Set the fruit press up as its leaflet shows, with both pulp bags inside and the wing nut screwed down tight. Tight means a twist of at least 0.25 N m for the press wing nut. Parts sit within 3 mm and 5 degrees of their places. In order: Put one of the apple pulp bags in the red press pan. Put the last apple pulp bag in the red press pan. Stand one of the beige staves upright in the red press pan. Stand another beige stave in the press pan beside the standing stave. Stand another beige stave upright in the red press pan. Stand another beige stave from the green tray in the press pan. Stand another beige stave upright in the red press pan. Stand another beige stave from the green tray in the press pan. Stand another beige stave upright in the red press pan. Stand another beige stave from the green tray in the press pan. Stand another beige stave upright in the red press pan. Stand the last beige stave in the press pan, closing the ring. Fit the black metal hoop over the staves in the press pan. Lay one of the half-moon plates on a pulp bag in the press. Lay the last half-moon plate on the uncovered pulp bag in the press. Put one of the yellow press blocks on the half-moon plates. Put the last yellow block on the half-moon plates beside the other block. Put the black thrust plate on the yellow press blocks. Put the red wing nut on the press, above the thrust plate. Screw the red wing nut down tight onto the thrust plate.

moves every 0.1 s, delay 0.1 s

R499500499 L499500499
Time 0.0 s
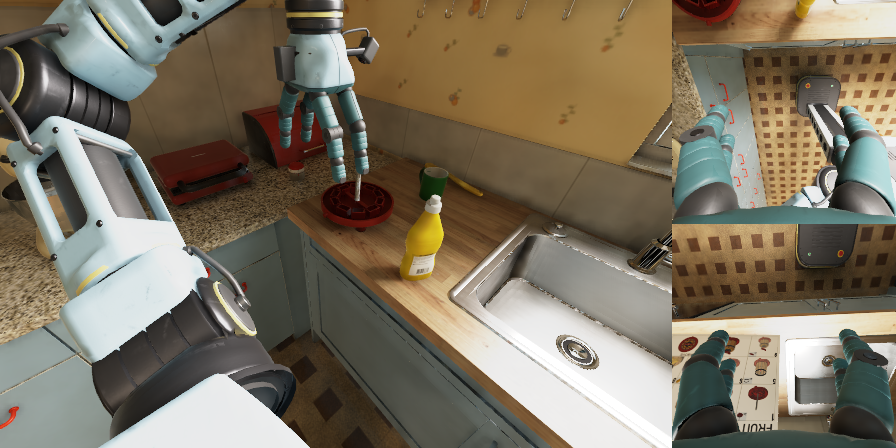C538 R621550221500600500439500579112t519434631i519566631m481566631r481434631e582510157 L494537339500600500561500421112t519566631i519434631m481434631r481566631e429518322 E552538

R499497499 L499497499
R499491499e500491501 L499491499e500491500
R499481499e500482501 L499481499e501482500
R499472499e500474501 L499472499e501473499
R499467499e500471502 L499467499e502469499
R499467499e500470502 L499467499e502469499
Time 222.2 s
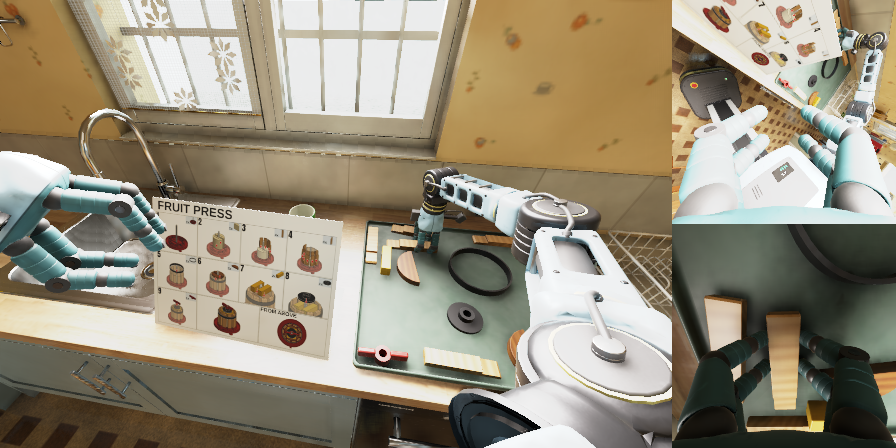C540 R566641397500600500486500401026t518479630i519521630m481521630r481479630e580566324 L445552303561578517566439544034t519525631i519475631m481475631r481525631e388530223 E466540

Rt500522491
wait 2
R500491498
R499481498e503490499
R494464498500499501500
R486451497499497503500
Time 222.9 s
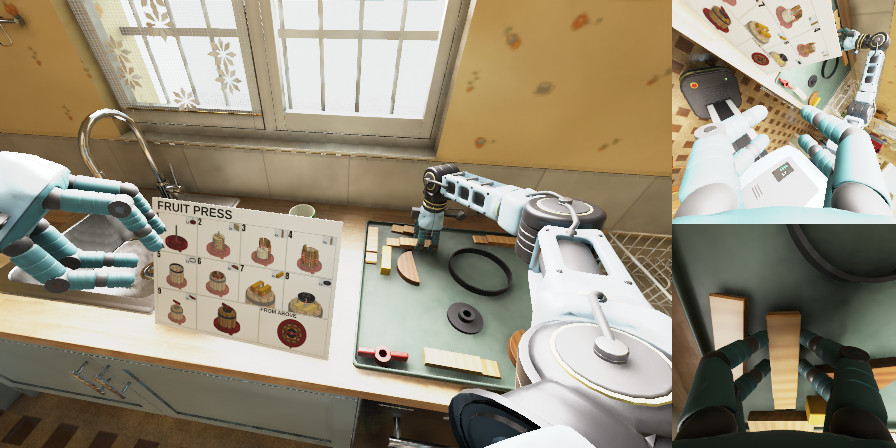C540 R565638397500600500486500401025t518479630i519521630m481521630r481480630e581565324 L445552303561578517566439544034t519525631i519475631m481475631r481525631e388530223 E466540

R472439495497494505500
R460433494495492508500
R450430490494490509500
R445431485494489510500
R444434475494489511500
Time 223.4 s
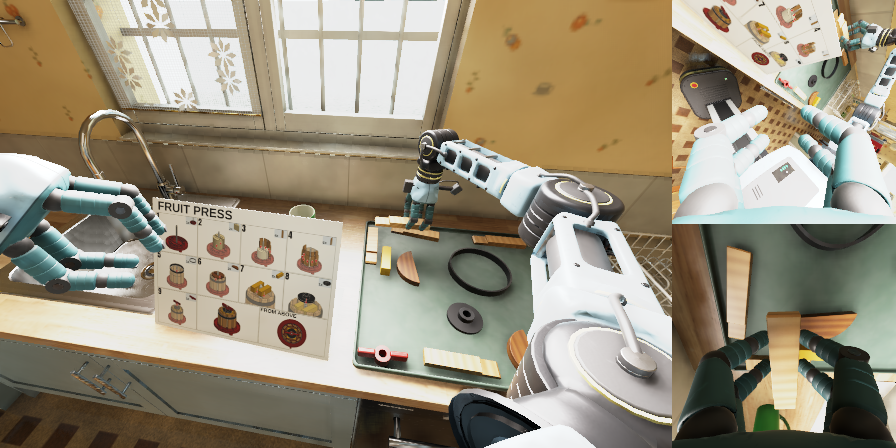C540 R552614395492600495495495400025t518479630i519521630m481521630r481480630e582558325 L445552303561578517566439544034t519525631i519475631m481475631r481525631e388530223 E466540

R444438466494489512500
R446442456494489512500
R446446450495489512500
R447448446495489512500
R447449445495489512500
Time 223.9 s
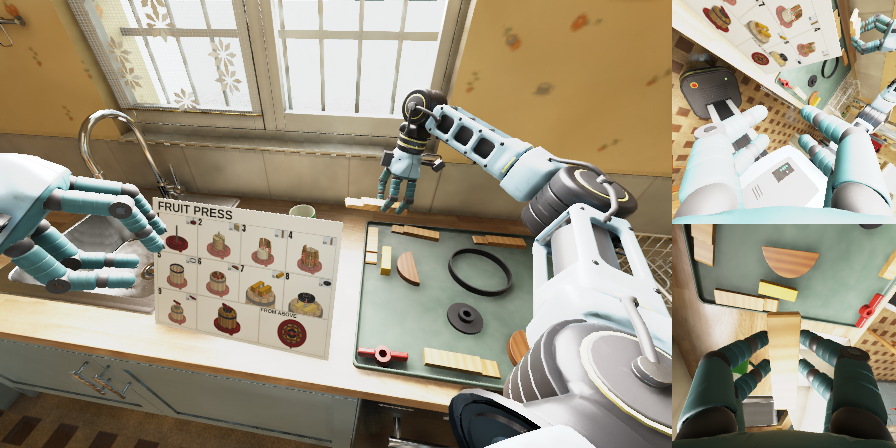C540 R530591381478597487511489401025t518479630i519521630m481521630r481480630e582554325 L445552303561578517566439544034t519525631i519475631m481475631r481525631e388530223 E466540

R447449445495489513500
R446450445495489513500e492489504
R447450444495489513500
R447450444496489513500
R447450444496489513500
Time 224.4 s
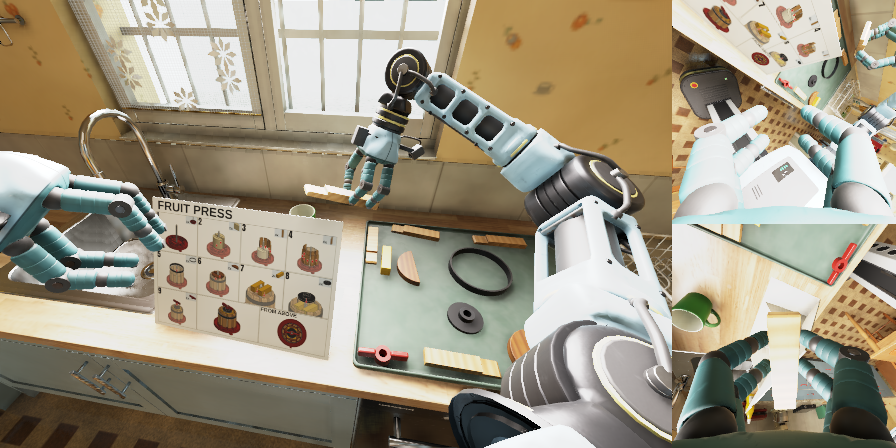C540 R509571360466591478527487405025t518479630i519521630m481521630r481480630e582550325 L445552303561578517566439544034t519525631i519475631m481475631r481525631e388530223 E466540

R446453443496490514500
R445466440497489515500
R445483437497489516500
R450509436497489516500
R456532438497490516500
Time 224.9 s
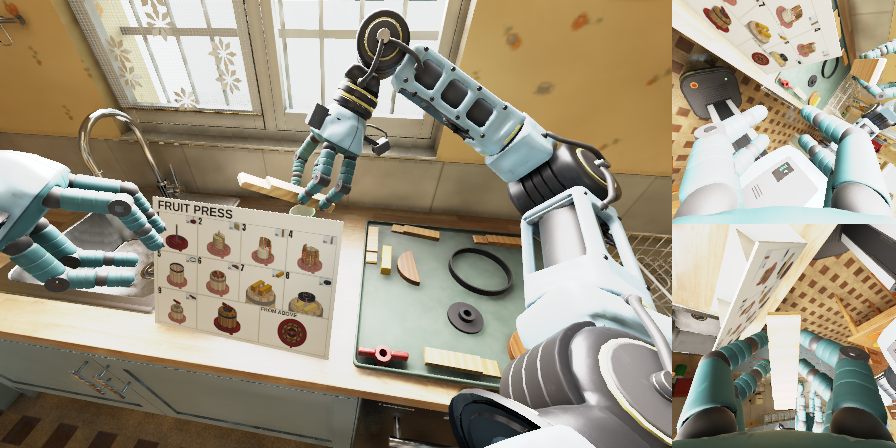C540 R487557337453583470543491410025t518479630i519521630m481521630r481480630e576547328 L445552303561578517566439544034t519525631i519475631m481475631r481525631e389530223 E466540

R463546443498491515500
R469549449498492514500 L501500499
R476540460498494512500 L505504501
R483530471499496509500t501521491i500465480 L509510504
R491517483 L515517508
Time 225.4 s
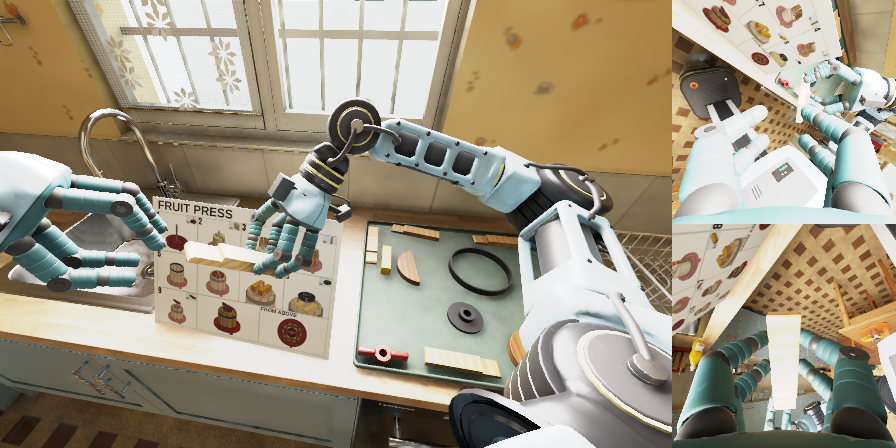C540 R473573317443573462554498416025t518479630i519521630m481521630r481480630e577554328 L446552303561578517566439544034t519525631i519475631m481475631r481525631e389530223 E466540

L519522511e505501514
R499503496 L519522511
L516519509t500495500i500505500m500505500r500495500
L510512505
L505507502t500495500m500505500
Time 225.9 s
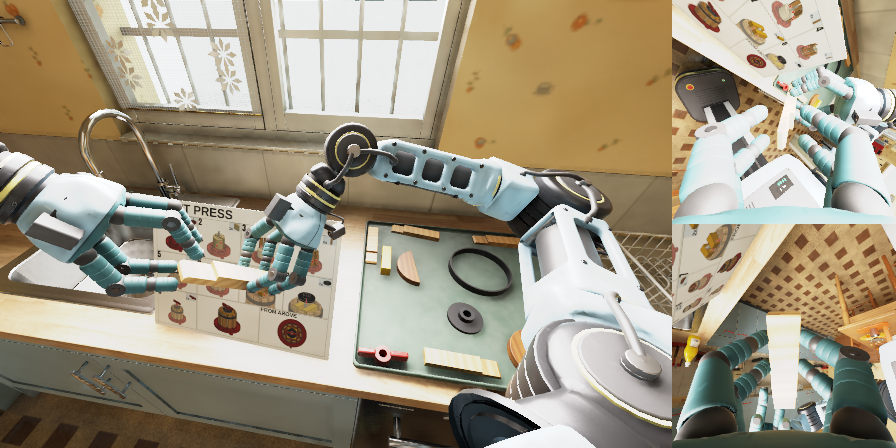C540 R472577314441571461554499416025t519479630i519521630m481521630r481479630e578556327 L452560307561578517566439544030t519523631i519477631m481477631r481523631e390531228 E466540

Lt500495500i500505500m500505500r500495500
Lt500495500i500504500m500505500r500495500
Lt500495500i500504500m500505500
L500499499500501500500t500495500i500504500m500505500r500495500
Lt500495500i500504500m500505500r500495500
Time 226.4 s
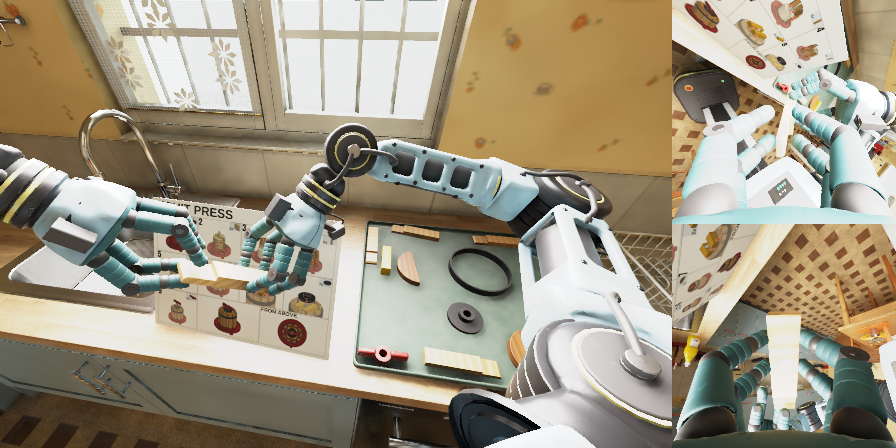C540 R472577314441571461555499416025t519479630i519521630m481521630r481479630e578556327 L453562308561578517566439544016t519515631i519483631m481484631r481516631e390532229 E466540

Lt500495500i500504500m500505500r500495500
Lt500495500i500504500m500500499r500495500
Lt500495500i500504500m500499500r500495500
Lt500495500i500504500r500495500
Lt500496500i500504500r500501500
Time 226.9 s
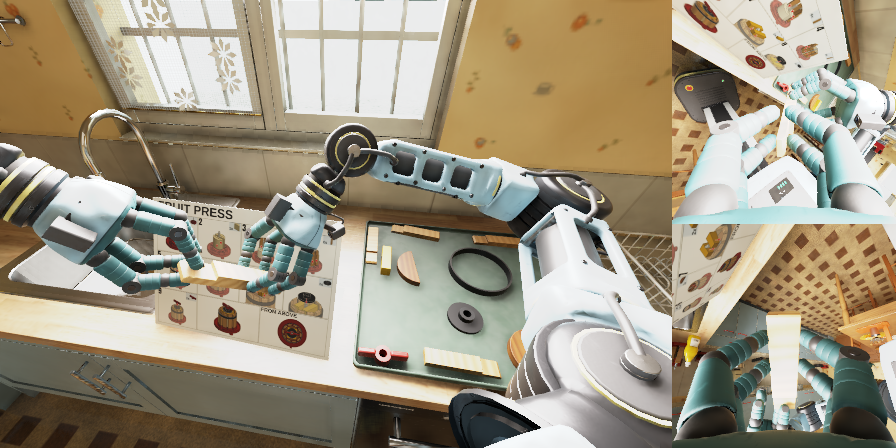C540 R472577314441571461554499416025t519479630i519521630m481521630r481479630e578556327 L453561308561578516566439544004t519508631i519488631m481485631r481510631e390532229 E466540

Li500504500r500501500
Li500505500
Lt500497499i500503499m500505499r500495499
Rt500520492 Lt500490495i500514493m500516493r500484493
R501500499 Lt500482489i500525484m500528485r500472484
Lt500477484i500533476m500535477r500466475
Lm500535477
Lr500467476
L500499498t500479486
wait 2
Rt500511497i500480492m500481493r500518493
R501499499t501500500i500501500m500499500r500499500
Rt500498500i500502500m500502500r500498500
R502498499t500496500i500504500m500504500r500496500
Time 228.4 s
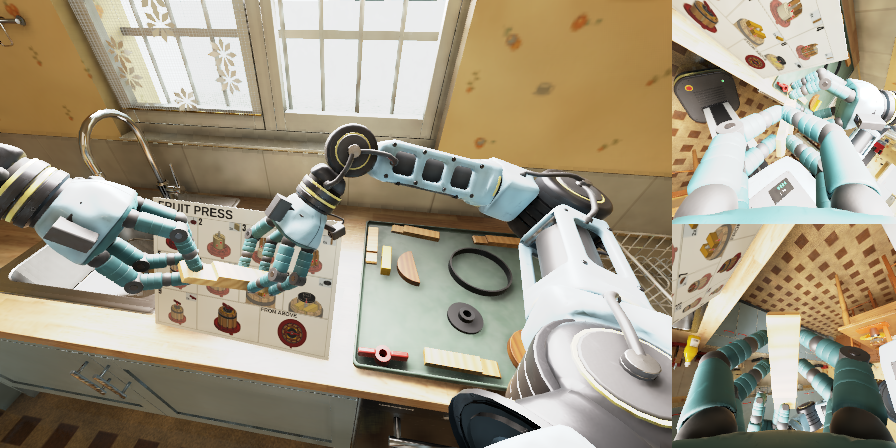C540 R472577314441571461555499416027t519478630i519522630m481522630r481478630e578556327 L453562308561578517566439544000t519502630i519493630m481487631r481507630e390532229 E466540

R505493502t500489500i500511500m500510500r500489500
R510487505t500487500i500512500m500512500r500488500
R519479514501499500500t500491501m500509501
R527475524503498499500t500501501i500500501m500500501r500500501 L500500498500499500500
R534475539507495497500t500509500i500487499m500487499r500513499 L498500494498498501500
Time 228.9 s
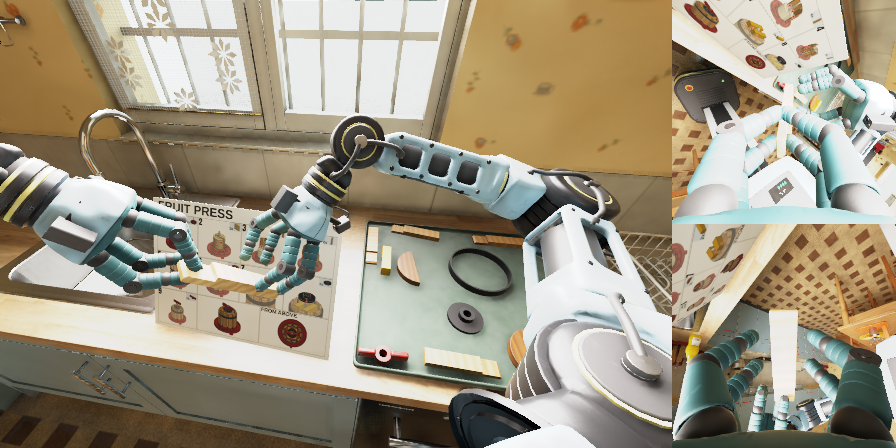C540 R475574316441571461555500416052t519465630i519533631m481533631r481467630e580555326 L453562308561578516566439544000t519502630i519493630m481488631r481507630e391532229 E466540

R538479553511492495500t500504500i500496500m500496500r500504500 L494500488495495502500
R541483564514489494500t500503499i500496499m500495499r500504499 L486501476491491504500
R542486569516488493500t500501500i500501500m500501500r500499500e490490505 L479501464486486506500
R543487572516487492500r500500501 L470502450481480508500
R544490572517486491500 L464503439476475511500
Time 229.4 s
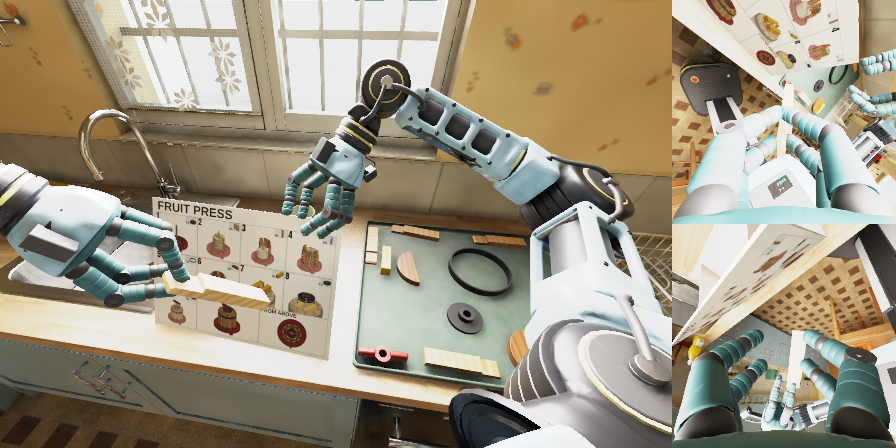C540 R489566337449579466563508423040t519472630i519527630m481526631r481473630e581553325 L449562302557581515564445554000t519502630i519493630m481488631r481507630e389530224 E466540

R543502570517485491500 L460504431474471513500
R542518567517484490500 L458504428474469514500e494493447
R537538560517484489500 L458504428475468515500e496497446
R533554552516484489500 L459504429477468516500e498501449
R529565546515484489500 L463504436480470515500e499506455
